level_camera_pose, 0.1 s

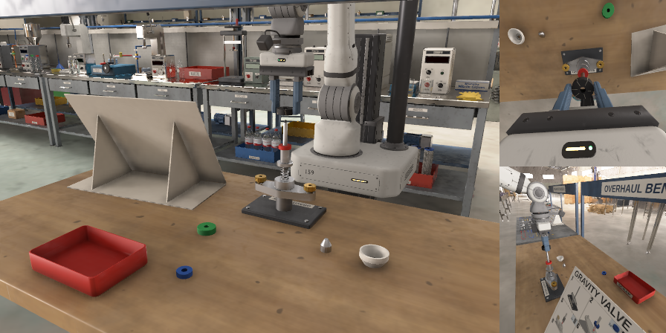R 80 163 910, 0 100 0, -86 0 51, 41. Base. Camera 420, 0 31 95, 100 1 0
R520541477500600500414500551041 B500500500

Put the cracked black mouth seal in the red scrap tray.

R517541474499600499415500552038
